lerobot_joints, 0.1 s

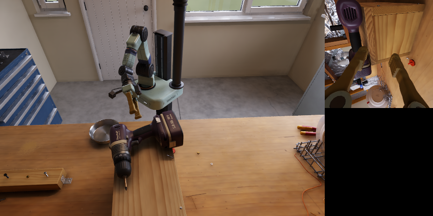R joints -21 2 134 117 39 -29, 353 252 1095, 49 80 -35, -45 -11 -88, 45. Torso joints 720. Camera 719 747 1646, -55 -51 -66, -68 74 -1
{"j1.pos": -21.4, "j2.pos": 1.5, "j3.pos": 134.1, "j4.pos": 116.6, "j5.pos": 39.5, "j6.pos": -28.9, "grip.pos": 45, "t1.pos": 719.7}

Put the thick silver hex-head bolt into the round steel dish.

{"j1.pos": -18.7, "j2.pos": 0.1, "j3.pos": 132.7, "j4.pos": 100.5, "j5.pos": 36.7, "j6.pos": -8.9, "grip.pos": 45, "t1.pos": 719.7}
